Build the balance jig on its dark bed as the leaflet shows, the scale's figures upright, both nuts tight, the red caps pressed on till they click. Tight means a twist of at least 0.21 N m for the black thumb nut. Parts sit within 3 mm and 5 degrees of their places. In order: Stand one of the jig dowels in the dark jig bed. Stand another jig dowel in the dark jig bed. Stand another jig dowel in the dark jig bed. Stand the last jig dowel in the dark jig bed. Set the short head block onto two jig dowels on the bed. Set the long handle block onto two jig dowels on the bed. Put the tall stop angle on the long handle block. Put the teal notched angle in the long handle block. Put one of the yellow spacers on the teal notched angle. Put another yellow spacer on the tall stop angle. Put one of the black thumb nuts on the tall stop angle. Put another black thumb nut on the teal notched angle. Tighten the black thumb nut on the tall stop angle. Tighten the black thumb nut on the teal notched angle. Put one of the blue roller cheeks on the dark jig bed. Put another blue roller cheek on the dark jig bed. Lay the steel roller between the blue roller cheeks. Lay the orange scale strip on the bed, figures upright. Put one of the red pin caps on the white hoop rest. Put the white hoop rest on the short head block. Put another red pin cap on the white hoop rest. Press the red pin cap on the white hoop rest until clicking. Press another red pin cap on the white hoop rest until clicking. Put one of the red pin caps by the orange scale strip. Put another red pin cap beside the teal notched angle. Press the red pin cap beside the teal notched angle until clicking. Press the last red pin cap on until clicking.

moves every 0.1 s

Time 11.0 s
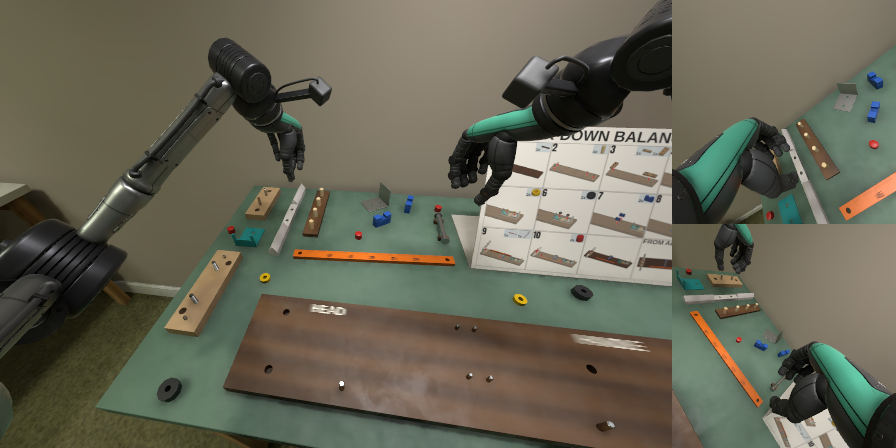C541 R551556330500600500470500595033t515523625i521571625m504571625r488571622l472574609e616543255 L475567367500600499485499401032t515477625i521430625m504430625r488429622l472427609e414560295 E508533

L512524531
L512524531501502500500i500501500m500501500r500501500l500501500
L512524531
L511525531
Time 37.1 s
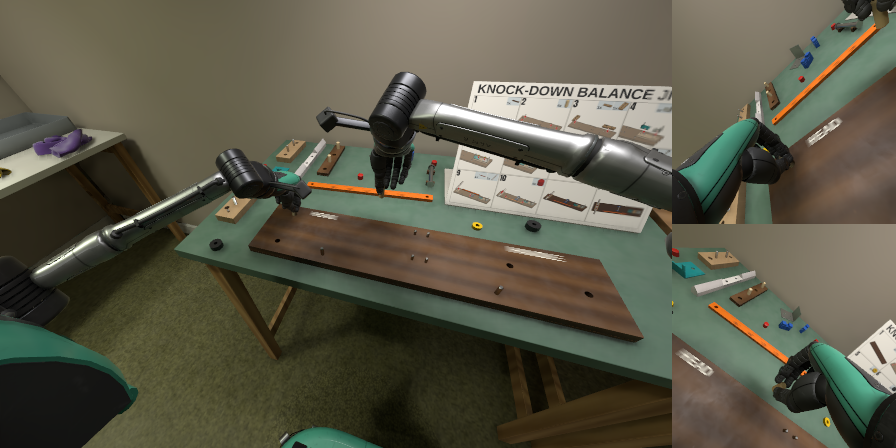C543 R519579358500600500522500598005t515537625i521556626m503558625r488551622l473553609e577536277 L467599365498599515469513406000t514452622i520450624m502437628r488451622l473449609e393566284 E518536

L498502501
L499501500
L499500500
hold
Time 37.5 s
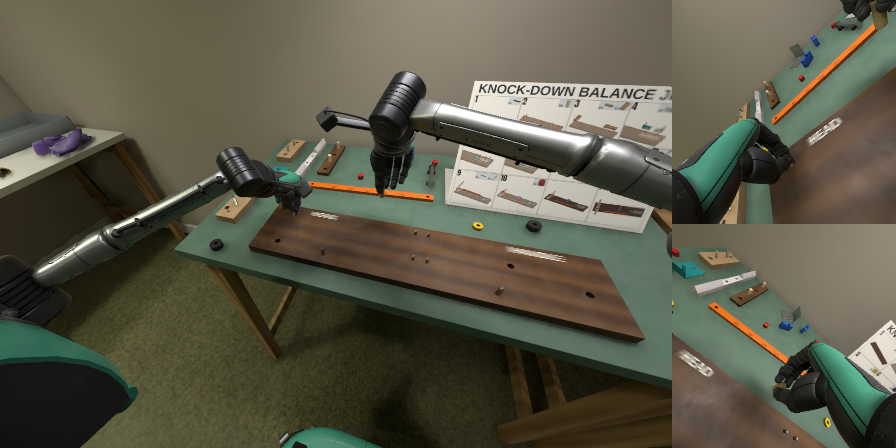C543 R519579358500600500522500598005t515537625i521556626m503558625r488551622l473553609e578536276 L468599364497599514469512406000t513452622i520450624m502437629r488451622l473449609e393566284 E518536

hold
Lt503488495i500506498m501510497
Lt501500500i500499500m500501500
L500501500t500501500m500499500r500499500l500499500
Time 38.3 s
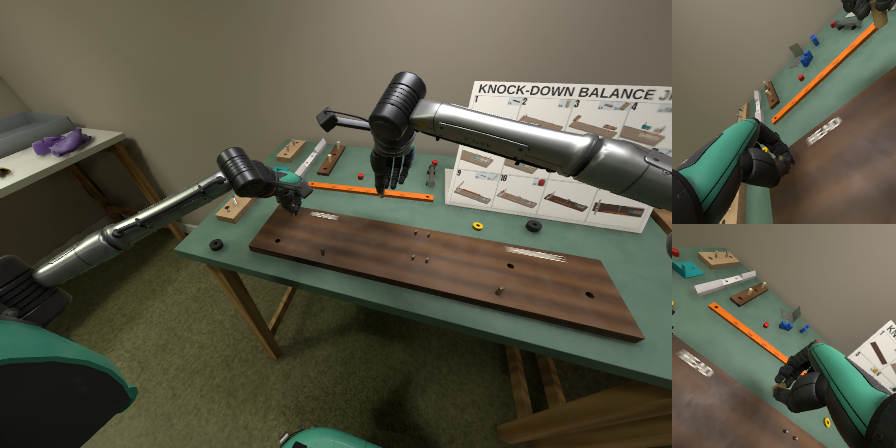C543 R519579358500600500522500598005t515537625i521556626m503558625r488551622l473553609e578536276 L468599364497599514469512406000t512456621i520448623m502433629r488447622l473446609e393566284 E518536

Lt502516502i500481501m501494496r500489500l500486500
Lt502515502i500481501m502496496r500493499l500490500
Lt501510501i501493501m501501499r500493499l500492500
Lt501505501i501500501m501504500l500495500
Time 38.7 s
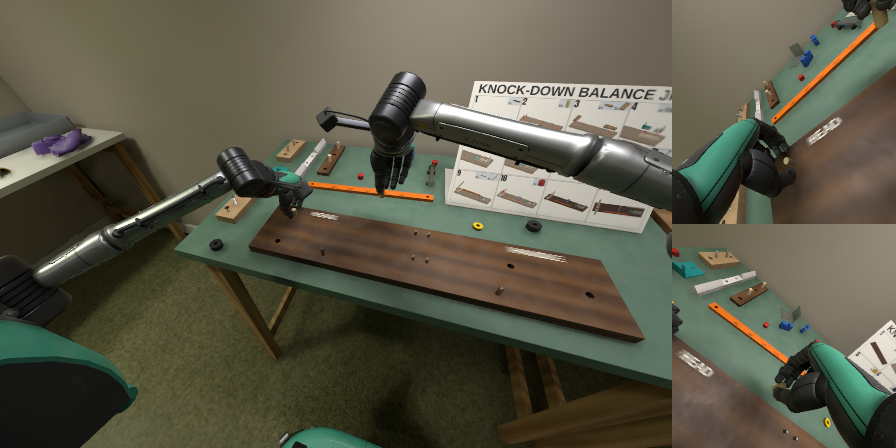C543 R519579358500600500522500598005t515537625i521556626m503558625r488551622l473553609e578536276 L468599364497599514469512406027t515472624i521430625m504429625r488435621l473433609e393566284 E518536

hold
Li500502500
hold
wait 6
L500498500497500499500
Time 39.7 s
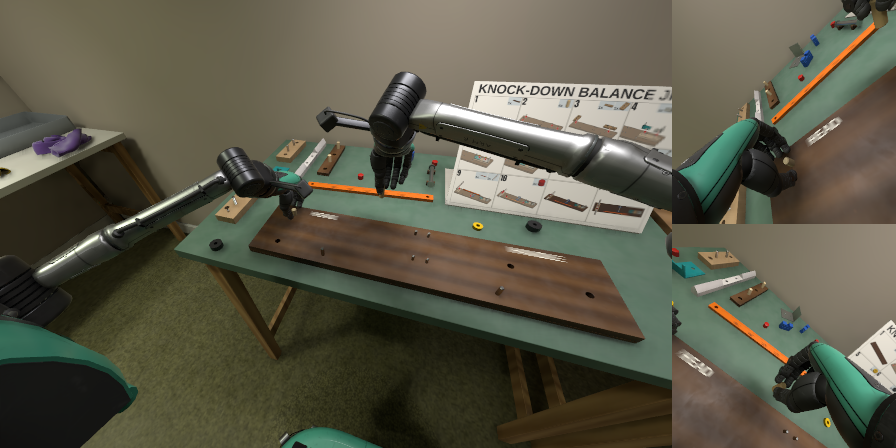C543 R519579358500600500522500598005t515537625i521556626m503558625r488551622l473553609e578536276 L468599364497599513469512406026t515474624i521433625m504432625r488432621l473430609e393566284 E518536

L500495500493500498500
L498492500491500498500
L495492498491500498500
L493495495494500499500
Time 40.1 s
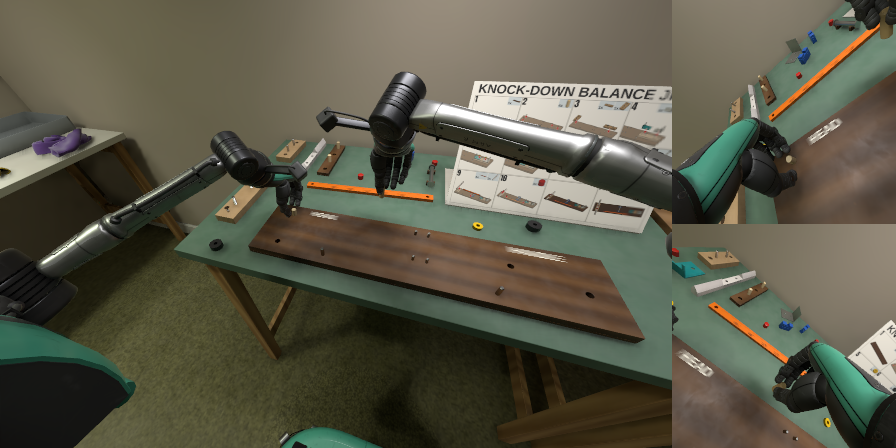C543 R519579358500600500522500598005t515537625i521556626m503558625r488551622l473553609e578536276 L466597363500600501469501405026t515474624i521433625m504432625r488432621l473430609e394565285 E518536

L491498493
L494501494
L496502497
L499502499
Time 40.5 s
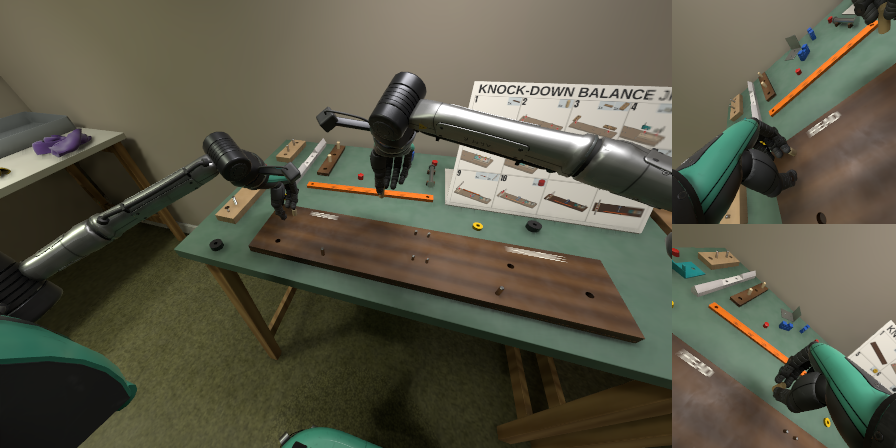C543 R519579358500600500522500598005t515537625i521556626m503558625r488551622l473553609e578536276 L464597361500600500469500405026t515474624i521433625m504432625r488432621l473430609e392564284 E518536

hold
hold
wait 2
L500501500
L501502500499499500500
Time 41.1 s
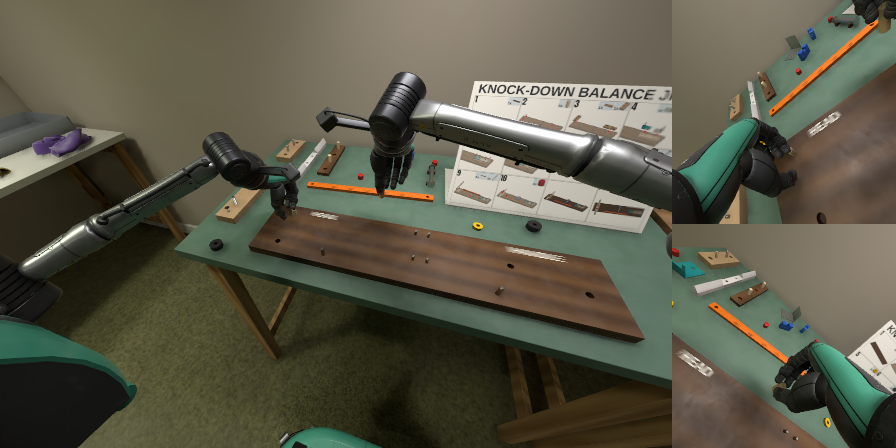C543 R519579358500600500522500598005t515537625i521556626m503558625r488551622l473553609e578536276 L464597361500600500469501405026t515474624i521433625m504432625r488432621l473430609e392564284 E518536

L501503500
L500504500i500499501
L500505499
L500506499
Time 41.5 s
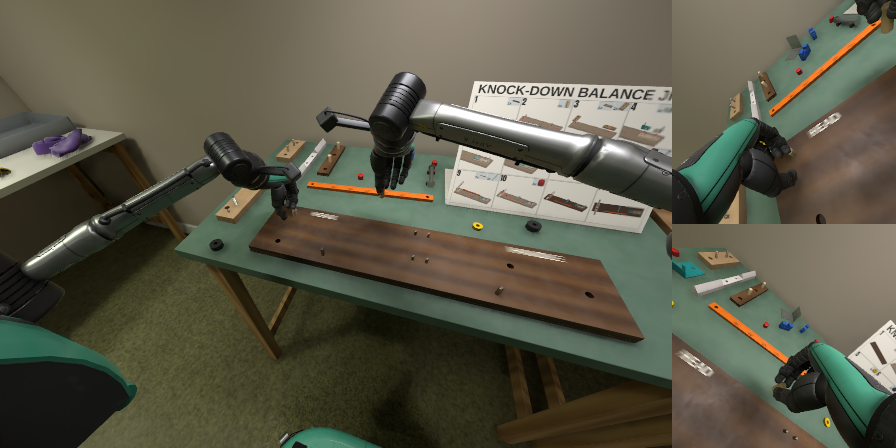C543 R519579358500600500522500598005t515537625i521556626m503558625r488551622l473553609e578536276 L464597362501600500470501405025t515474624i521434625m504432625r488432621l473430609e392564284 E518536

L500508499i501497501
hold
hold
Li501496501
hold
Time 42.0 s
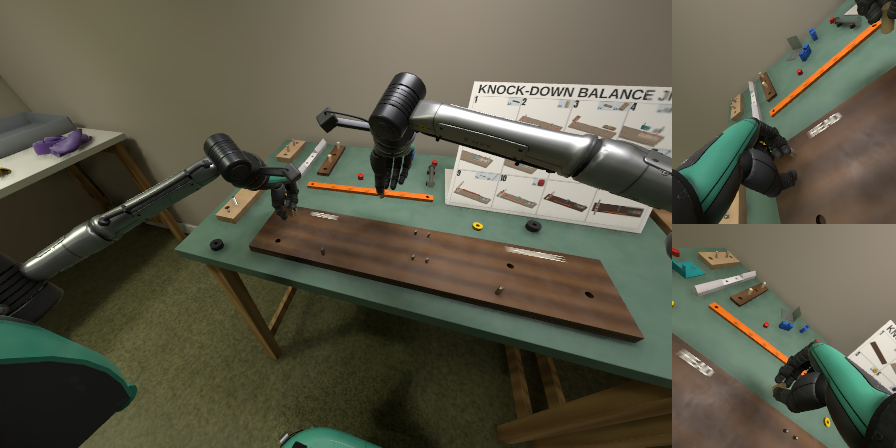C543 R519579358500600500522500598005t515537625i521556626m503558625r488551622l473553609e578536277 L464597362501600501470501405025t515474624i521435625m504432625r488432621l473430609e392564284 E518536

Li500495501
hold
L501509499i500495501
L500510499i500495501
L500511499i501494502
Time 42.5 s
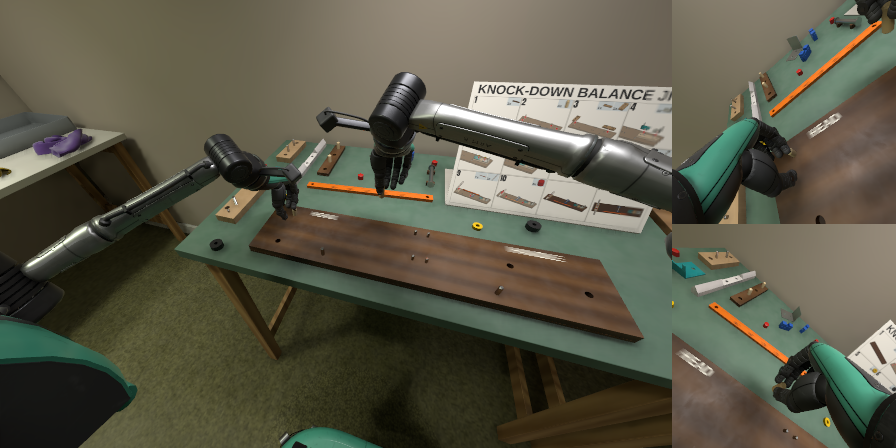C543 R519579358500600500522500598005t515537625i521556626m503558625r488551622l473553609e578536277 L465597362501600501470502405025t515474624i521435625m504432625r488432621l473430609e392564284 E518536

L500513499
L500514499i501493502
L500515499
Li501492502
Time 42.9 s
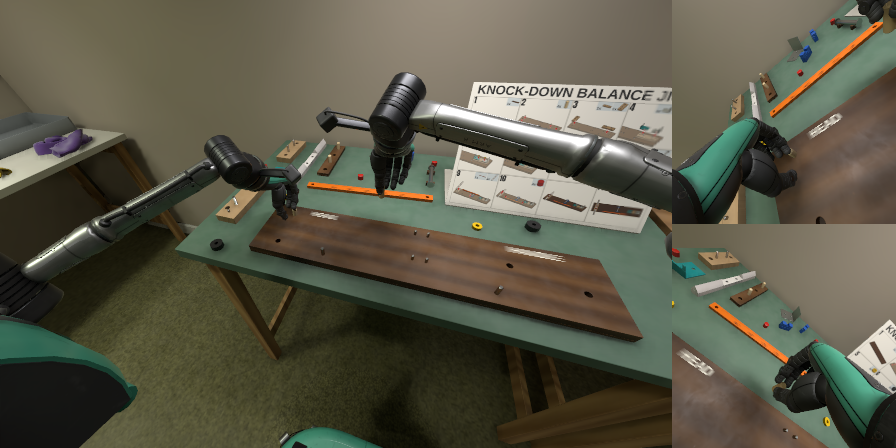C543 R519579358500600500522500598005t515537625i521556626m503558625r488551622l473553609e578536277 L465598363501600502470503405025t515474624i521435624m504432625r488432621l473430609e392564284 E518536

Li501491502
Li501490503
L500513498
L500506498i501489503
L501496499e501496504
L503483501i501490502
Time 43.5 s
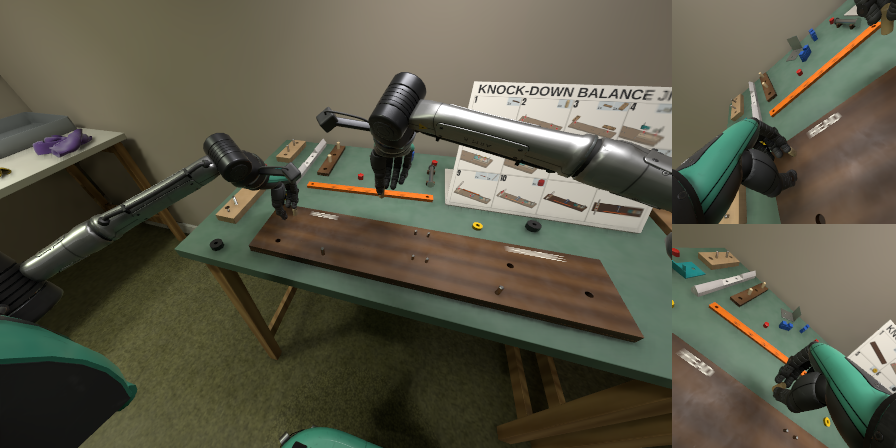C543 R519579358500600500522500598005t515537625i521556626m503558625r488551622l473553609e578536277 L465597362501600500470501405028t515474624i521428627m504432625r488432621l473430609e392563284 E518536

L506469503t500501500i500497500r500499500l500499500
L512464503i499505499
L517465505i499507498m500499500
L520467507t500501500
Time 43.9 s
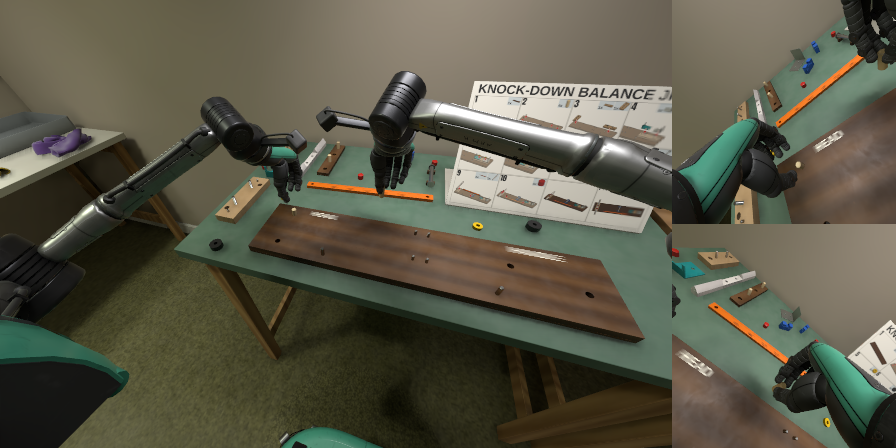C543 R519579358500600500522500598005t515537625i521556626m503558625r488551622l473553609e578536276 L469583363500600500470500405029t515474624i521429626m504432625r488431621l473429609e398563291 E518536

L521470508l500499500
L516476506
L510484504
L505492501
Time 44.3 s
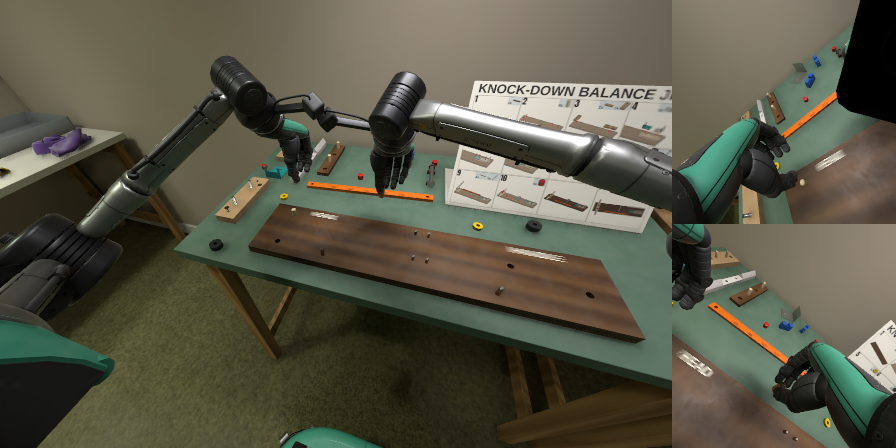C543 R519579358500600500522500598005t515537625i521556626m503558625r488551622l473553609e577536276 L476573366500600499470499405028t515475624i521431625m504431625r488431621l473429609e406562298 E518536

hold
hold
L500500500
R502500499
R509501495
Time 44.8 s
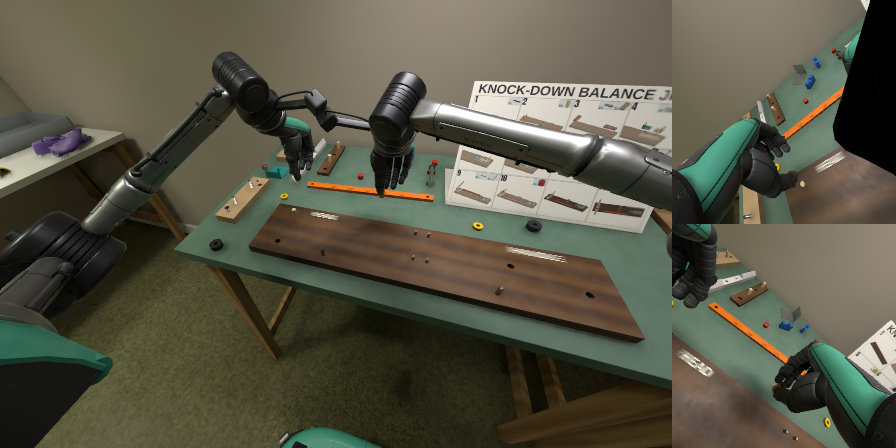C543 R519579358500600500522500598005t515537625i521556626m503558625r488551622l473553609e578536276 L476572366500600499470500405028t515475624i521431625m504431625r488431621l473429609e407562298 E518536

R517502489
R526502484
R531502481
R535503479
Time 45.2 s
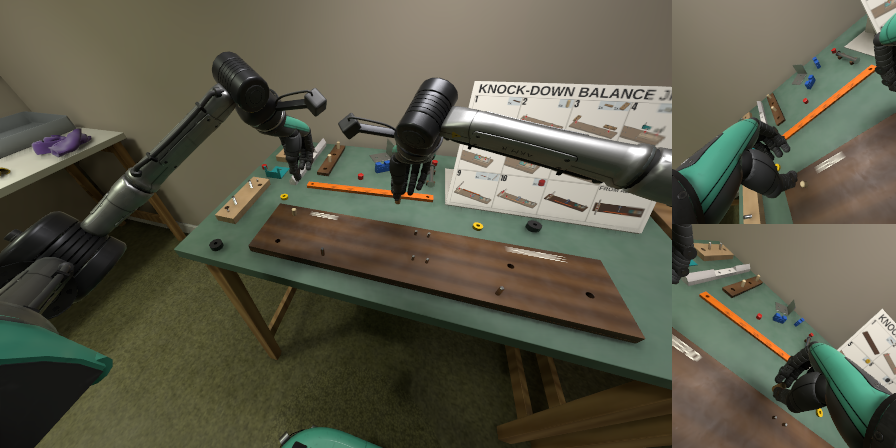C543 R527580353500600500522500598005t515537625i521556626m503558625r488551622l473553609e589536271 L476572366500600499470500405028t515475624i521431625m504431625r488431621l473429609e407562298 E518536

R537503477
R537503476
R537503477
R537503477
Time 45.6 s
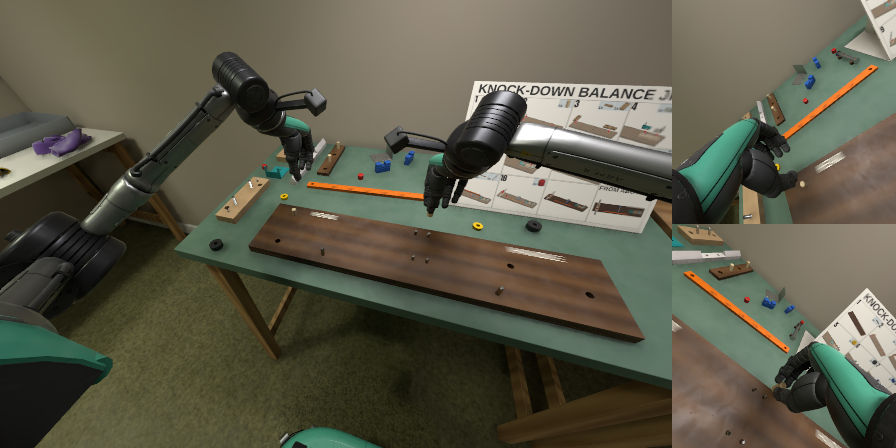C543 R545581343500600501522499598005t515537625i521556626m503558625r488551622l473553609e603537260 L476572366500600499470500405028t515475624i521431625m504431625r488431621l473429609e407562298 E518536

R537503477
R537503477
R537503477500501500500
R537503478
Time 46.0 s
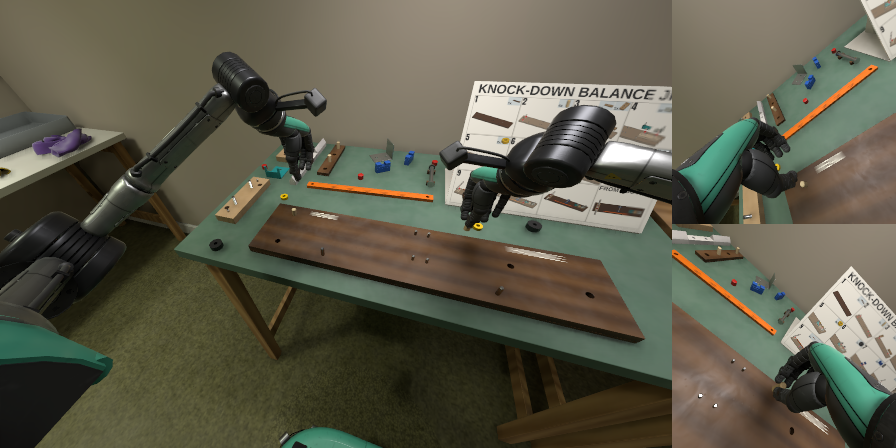C543 R561583333500600501522499598005t515537625i521556626m503558625r488551622l473553609e614538245 L476572366500600499470500405028t515475624i521431625m504431625r488431621l473429609e407562298 E518536

R538503478
R538504477
R535506478
R525514484
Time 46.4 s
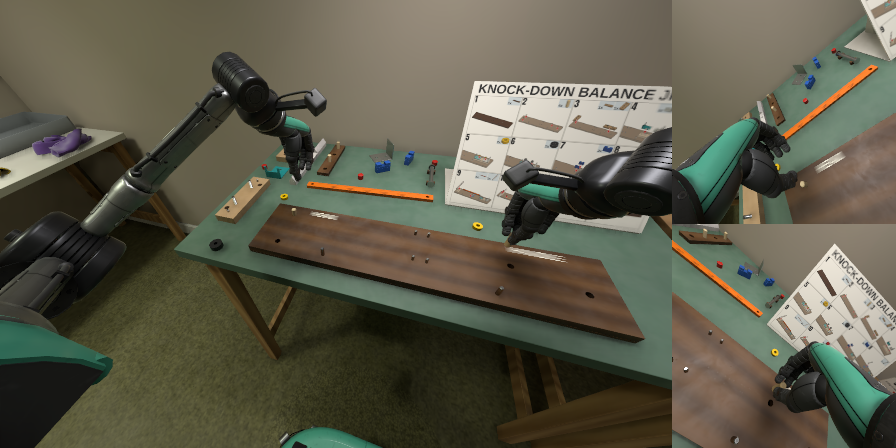C543 R576585324500600501522499597005t515537625i521556626m503558625r488551622l473553609e621539229 L476572366500600499470500405028t515475624i521431625m504431625r488431621l473429609e407562298 E518536

R515522491
R506524496
R502519499
R500511500
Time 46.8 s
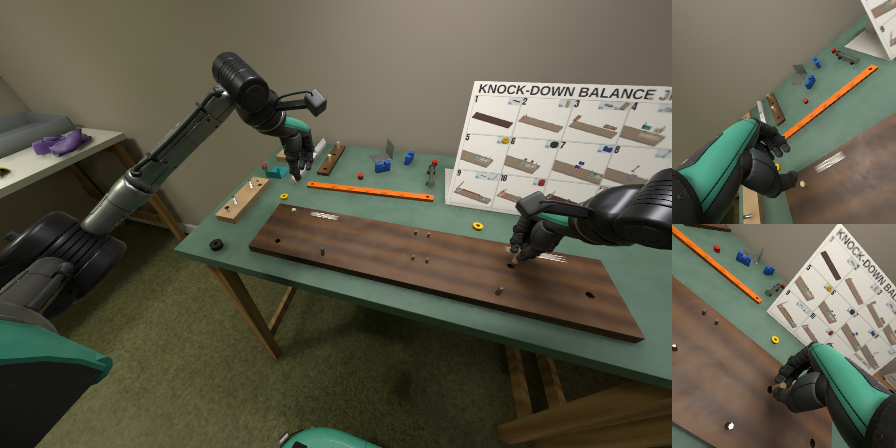C543 R580594321500600500522500597005t515537625i521556626m503558625r488551622l473553609e622542225 L476572366500600499470500405028t515475624i521431625m504431625r488431621l473429609e407562298 E518536

hold
hold
hold
R499500500
R499501501
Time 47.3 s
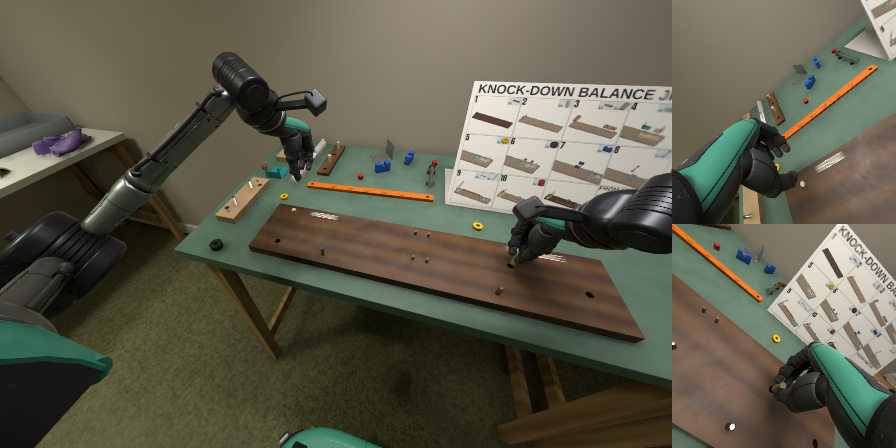C543 R580595321500600500522499597005t515537625i521556626m503558625r488551622l473553609e622542225 L476572366500600500470500405028t515475624i521431625m504431625r488431621l473429609e407562298 E518536

R500502501
R500502500
R500503500
R500503500
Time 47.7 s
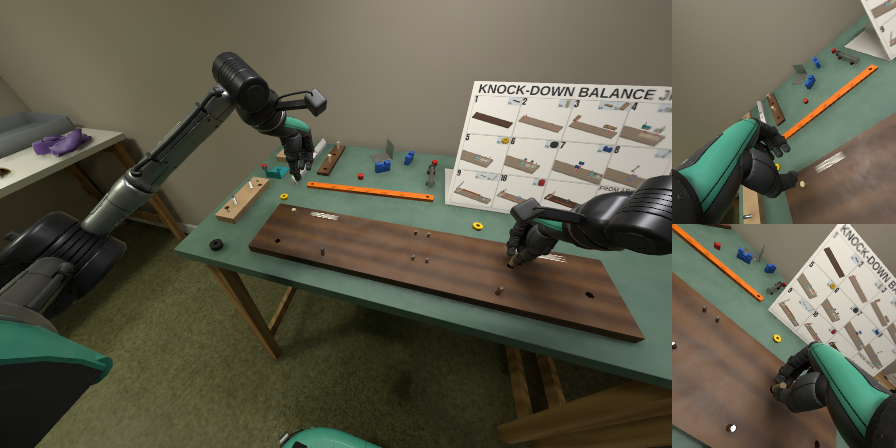C543 R580596321500600500522499597005t515537625i521556626m503558625r488551622l473553609e622542226 L476572366500600500470500405028t515475624i521431625m504431625r488431621l473429609e407562298 E518536

R500503500
R500503500
R500503500
R500502500
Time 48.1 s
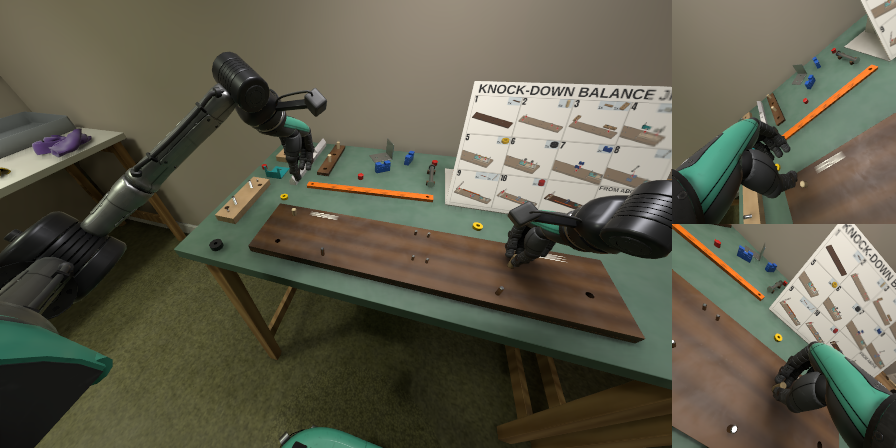C543 R580597322500600500522499597005t515537625i521556626m503558625r488551622l473553609e622543226 L476572366500600500470500405028t515475624i521431625m504431625r488431621l473429609e407562298 E518536

R500502500
R500502500
hold
R500501500
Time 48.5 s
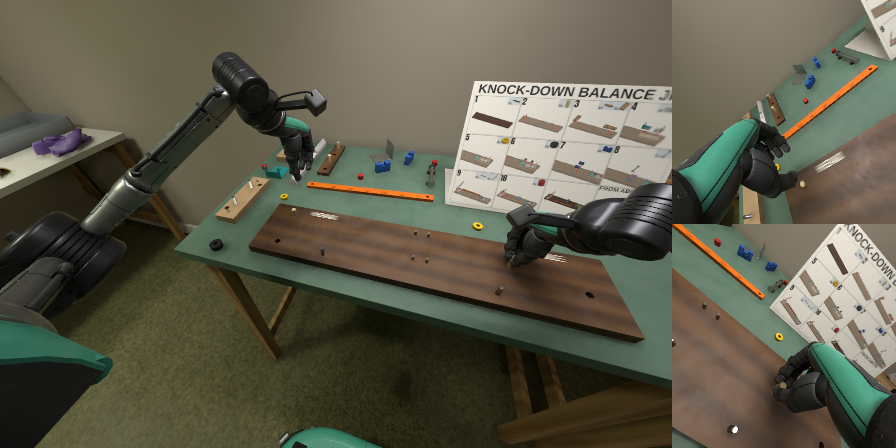C543 R580598322500600500522499597005t515537625i521556626m503558625r488551622l473553609e622543226 L476572366500600500470500405028t515475624i521431625m504431625r488431621l473429609e407562298 E518536

hold
hold
hold
R500501499
R500503499
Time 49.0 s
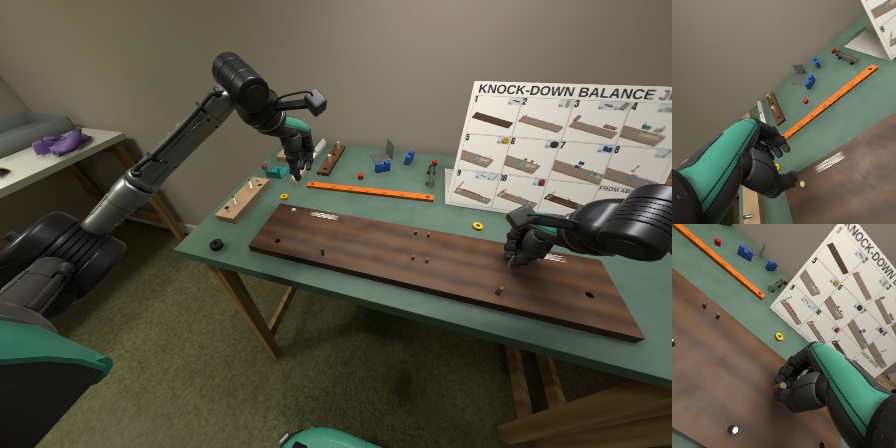C543 R580598322500600500522499597005t515537625i521556626m503558625r488551622l473553609e622543226 L476572366500600500470500405028t515475624i521431625m504431625r488431621l473429609e407562298 E518536

R500503500
R500503500
hold
hold
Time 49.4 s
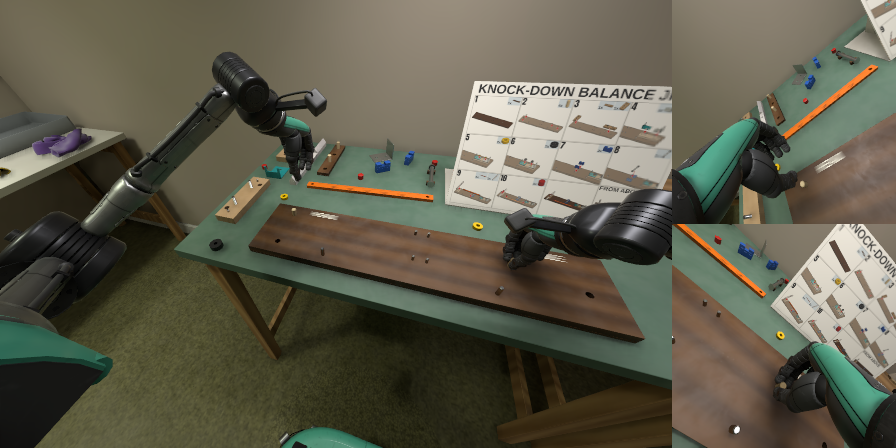C543 R580600322500600500522500597005t515537625i521556626m503558625r488551622l473553609e622544226 L476572366500600500470500405028t515475624i521431625m504431625r488431621l473429609e407562298 E518536

hold
R500500500
R500501500
R500502500
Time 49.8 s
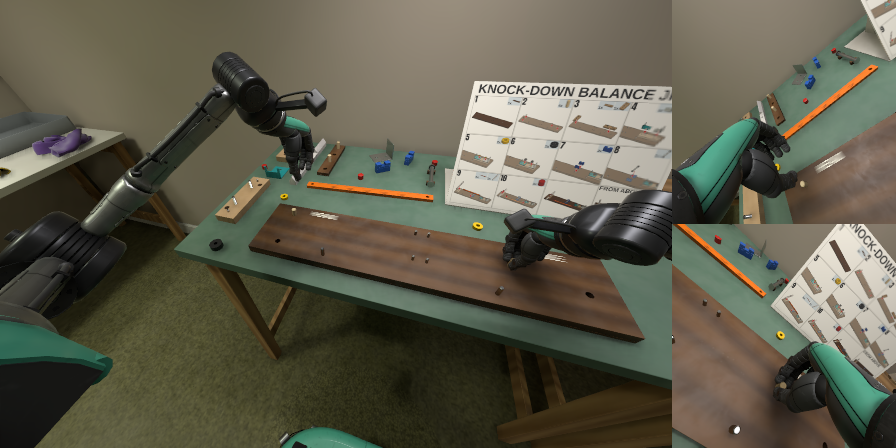C543 R580600322500600501522499597005t515537625i521556626m503558625r488551622l473553609e622544226 L476572366500600500470500405028t515475624i521431625m504431625r488431621l473429609e407562298 E518536

R500503500
R500503500
R500503500
R500502500
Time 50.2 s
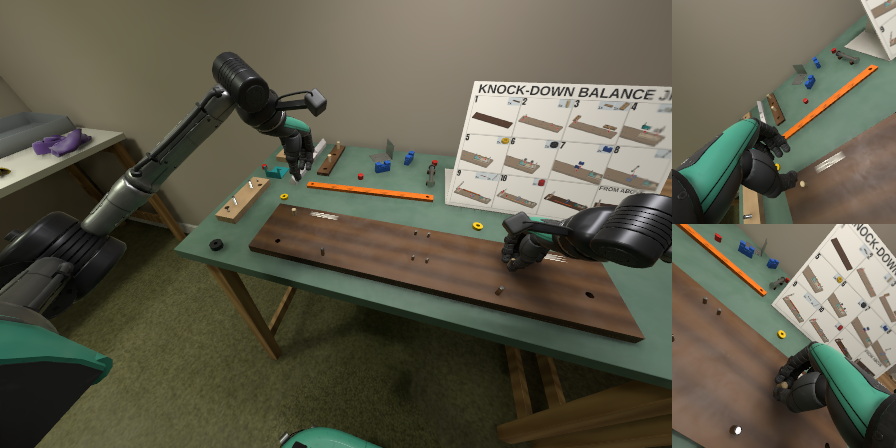C543 R580601322500600500522499597005t515537625i521556626m503558625r488551622l473553609e622544226 L476572366500600500470500405028t515475624i521431625m504431625r488431621l473429609e407562298 E518536

R499502500
hold
R500501500
hold
hold
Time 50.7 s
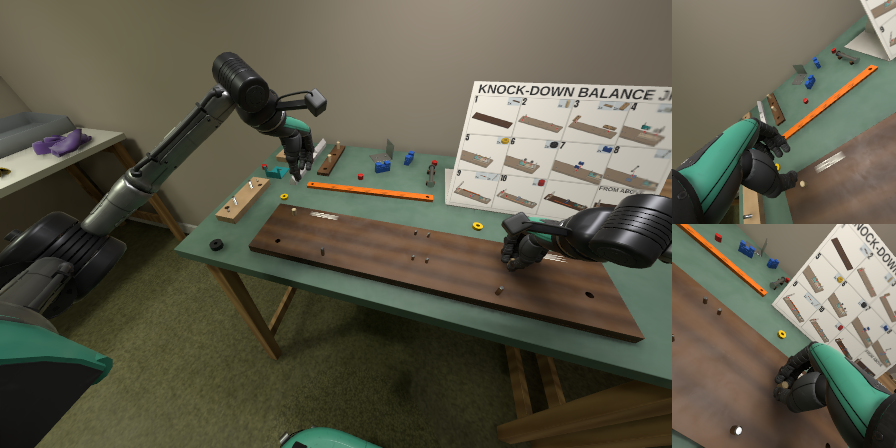C543 R580601322500600500522499597005t515537625i521556626m503558625r488551622l473553609e622544226 L476572366500600500470500405028t515475624i521431625m504431625r488431621l473429609e407562298 E518536

Rt500501500
R499500501t500501500m500499500
Rt500499500i500501500m500501500r500501500l500501500
R499499501t500498500i500502500m500502500r500502500l500502500
Rt500497500i500503500m500503500r500503500l500503500
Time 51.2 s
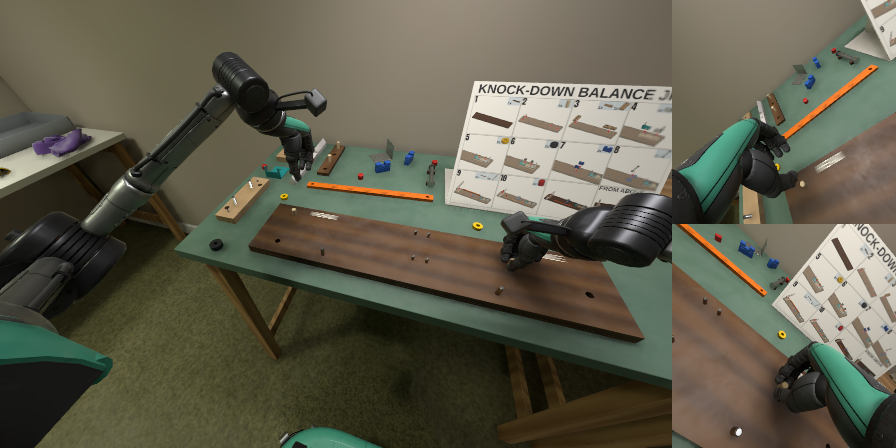C543 R580601322500600500522500597006t514536625i521556625m503559625r488552622l473554609e622544226 L476572366500600500470500405028t515475624i521431625m504431625r488431621l473429609e407562298 E518536

Rt500497500i500504500m500504500r500504500l500504500
Rt500493500i500508500m500507500r500507499l500510500
Rm500504500r500511500
Rt501496500r500509500
